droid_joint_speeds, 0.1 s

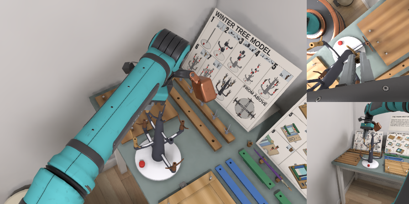R joints 31 -9 99 12 98 54, 489 -208 252, -1 24 -97, 100 9 1, 10. Base. Camera 16 -215 925, 58 -1 -81, -2 -100 0

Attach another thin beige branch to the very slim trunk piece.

[0.00, 0.00, 0.00, 0.00, 0.00, 0.00, 0.82, 0.000, 0.000, 0.00]
